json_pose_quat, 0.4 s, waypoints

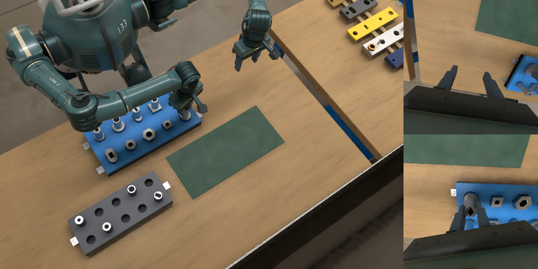R 372 136 83, 0 0 -100, 28 -96 0, 24. L 360 379 156, 0 0 -100, 1 -100 0, 60. Base. Camera 882 -210 1253, -31 27 -91, 53 84 6
{"right": {"position": [0.372, 0.136, 0.083], "rotation": [0.001, 0.990, 0.143, 0.001], "gripper": 0.024}, "left": {"position": [0.360, 0.379, 0.156], "rotation": [0.002, 1.000, 0.007, -0.002], "gripper": 0.060}, "base": [0.000, 0.000, 0.000]}

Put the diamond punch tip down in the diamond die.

{"right": {"gripper": 0.042}, "left": {"position": [0.360, 0.379, 0.157]}}
